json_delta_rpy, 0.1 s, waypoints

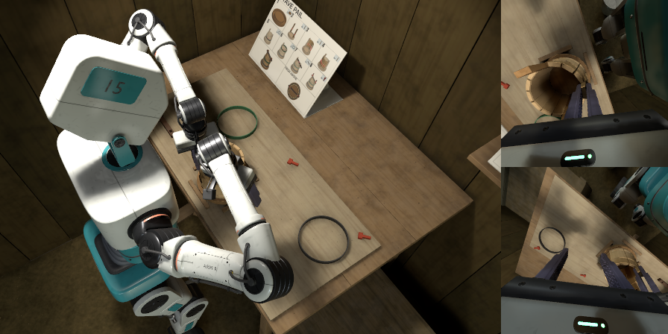R 303 -196 275, 25 -4 -97, -46 88 -15, 80. L 286 33 155, 0 1 -100, -98 21 0, 11. Base. Camera 2 -705 1299, 30 47 -83, 84 -54 0

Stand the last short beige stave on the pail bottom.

{"right": {"position": {"x": 0.1, "y": -0.3, "z": -0.1}}, "left": {"position": {"x": 3.1, "y": -2.1, "z": -10.8}, "rotation": {"roll": -0.6, "pitch": 0.5, "yaw": 0.2}, "grip": 0.00}}
